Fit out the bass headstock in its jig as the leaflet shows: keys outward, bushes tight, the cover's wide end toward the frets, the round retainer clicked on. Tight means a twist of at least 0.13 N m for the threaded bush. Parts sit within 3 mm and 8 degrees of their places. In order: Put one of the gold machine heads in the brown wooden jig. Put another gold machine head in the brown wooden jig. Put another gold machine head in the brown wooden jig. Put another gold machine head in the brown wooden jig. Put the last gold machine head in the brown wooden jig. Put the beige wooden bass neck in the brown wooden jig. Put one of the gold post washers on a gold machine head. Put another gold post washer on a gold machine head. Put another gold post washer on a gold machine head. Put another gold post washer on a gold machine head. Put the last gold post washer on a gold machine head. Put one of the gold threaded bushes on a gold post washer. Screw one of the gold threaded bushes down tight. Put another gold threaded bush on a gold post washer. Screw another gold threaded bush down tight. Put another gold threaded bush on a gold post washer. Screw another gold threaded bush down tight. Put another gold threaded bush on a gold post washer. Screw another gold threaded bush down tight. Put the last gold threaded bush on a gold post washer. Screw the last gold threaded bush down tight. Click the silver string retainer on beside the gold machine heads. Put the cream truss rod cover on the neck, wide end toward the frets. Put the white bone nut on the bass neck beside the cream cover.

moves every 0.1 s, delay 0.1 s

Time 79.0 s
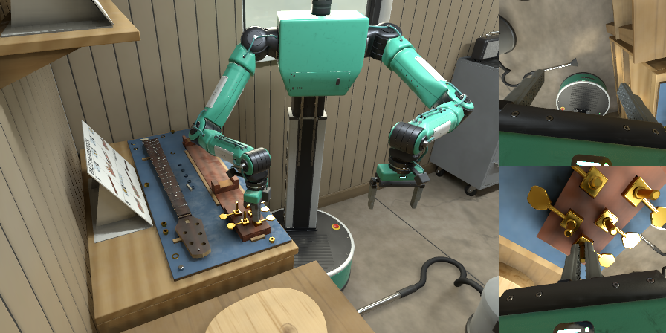C532 R503697480500600500533500594008e455656559 L599664453500600500400500500110e661619522

hold
hold
R501501501500499500515
R501501501500499500514
hold
R500498501
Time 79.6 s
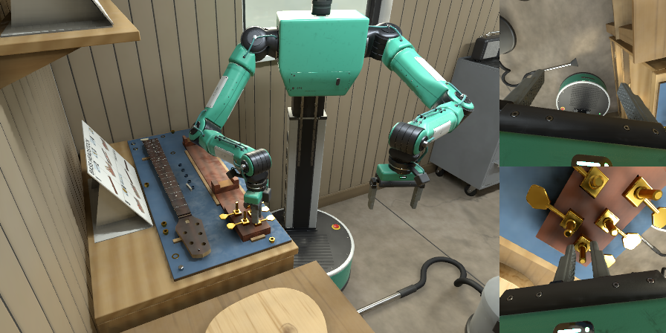C532 R503697480500600500533500595022e456656559 L599664453500600500400500500110e661619522

R500491501
R500478501
R494468504500502500500
R482465510500505500500
R467473517500508500500
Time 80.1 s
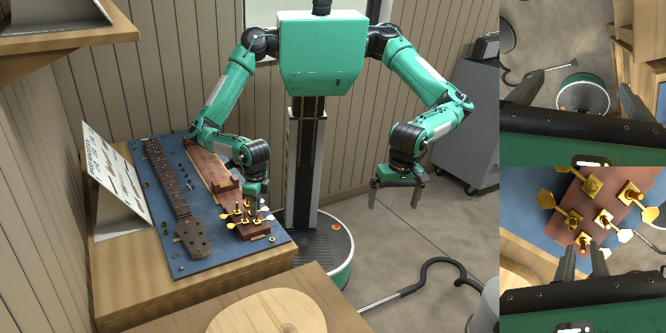C532 R502689481500600500534500594022e454654558 L599664453500600500400500500110e661619522

R452487524500511500500e468491527
R449497527500512500540e466491533
R455499525500511500540
R468500519500508500540
R480499513501505501526
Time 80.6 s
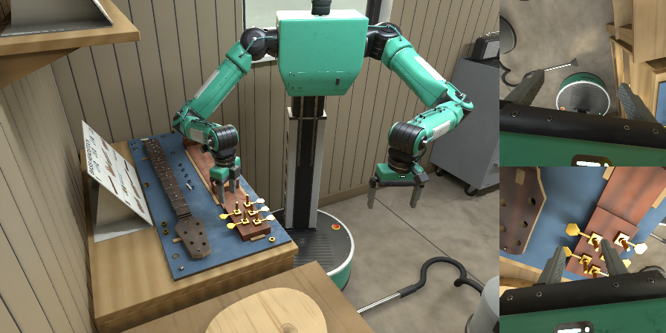C532 R477682493501600500552500585065e438650572 L599664453500600500400500500110e661619522

R486499510501504501500
R487499510500504500500
R481500515500505500500
R471499522500507500500
R468499524500508500500
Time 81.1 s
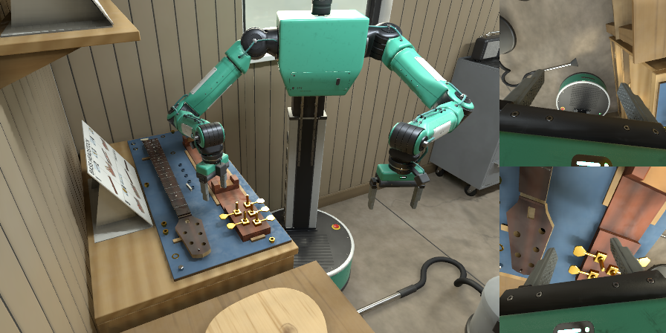C532 R466682499500600500560500580080e432647581 L599664453500600500400500500110e661619522

R472499523500508500500
R480499517500506500500
R488499511500504500500
R489499510500503500500
R484499516500505501500
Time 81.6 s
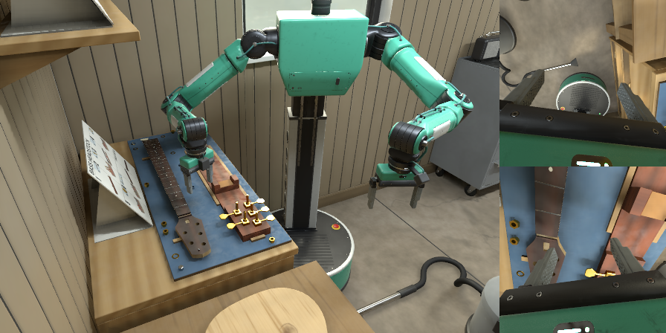C532 R454682507501600500568500573080e424643594 L599664453500600500400500500110e661619522

R477499523500507501500e487485524
R472499529500508500500
R473499527500508500500
R481499521501506500500
R488499515501504500500
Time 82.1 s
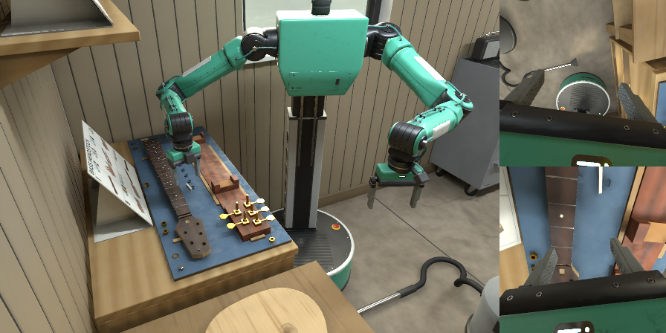C532 R441682519500600499577500564080e417635609 L599663453500600500400500500110e661619522

R490499512500504500500
R486499517500505500500
R479499526500507500500
R472499536500509500500
R467499545500511500500
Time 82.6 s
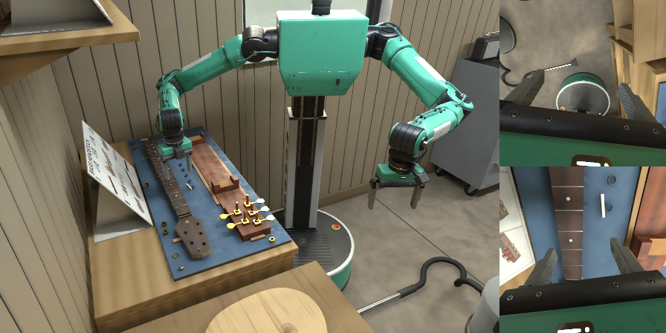C532 R430682530501600500584500554080e415630620 L599664453500600500400500500110e661619522

R469503544500511501500
R476510536501509501500
R484516523501506501500
R493520509
R500517502500501500500
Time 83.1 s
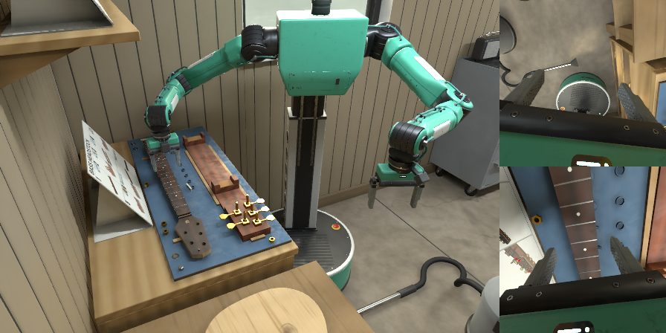C532 R417688547500600500591500541080e421633640 L599664453500600500400500500110e661619522

R501508501
hold
hold
hold
hold
hold
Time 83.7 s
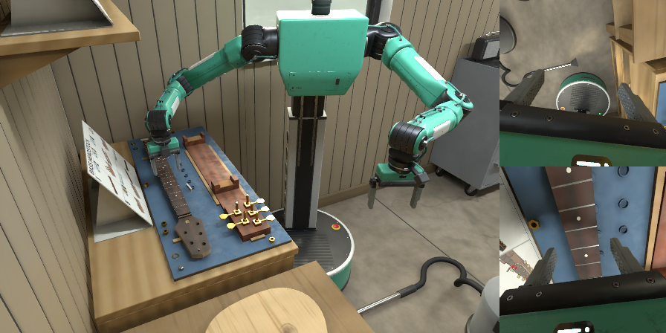C532 R417691548500600500592500540080e422635641 L599664453500600500400500500110e661619522

R502498500
hold
hold
hold
R501509501
R501519500
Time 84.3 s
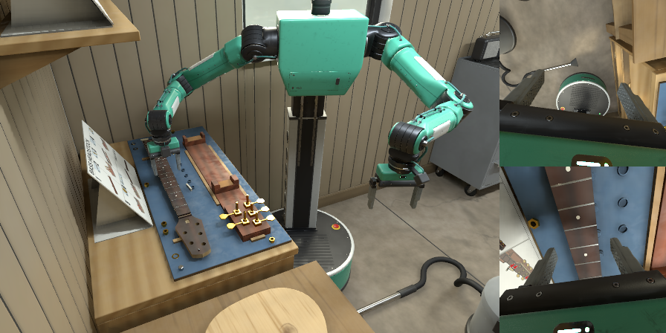C532 R417691547500600500592500540080e422635640 L599664453500600500400500500110e661619522

R501521500
R500519500e500503495
R501516500
R501513501
R501508501
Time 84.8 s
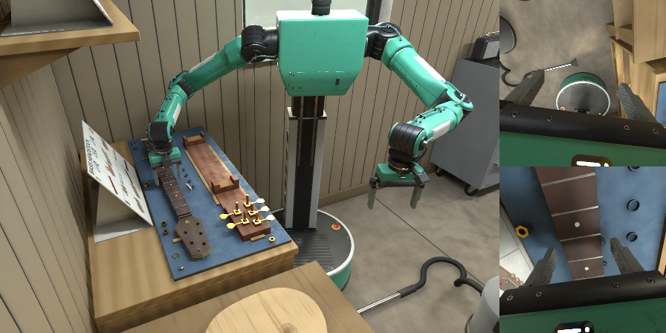C532 R417703547500600500592500540080e423638639 L599664453500600500400500500110e661619522

hold
hold
R501499501500500500460
R501499501500500500460
R501498501500500500460
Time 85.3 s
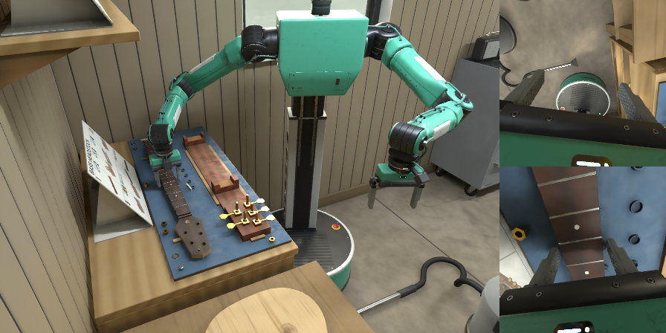C532 R417704547500600500592500540070e424638639 L599664453500600500400500500110e661619522

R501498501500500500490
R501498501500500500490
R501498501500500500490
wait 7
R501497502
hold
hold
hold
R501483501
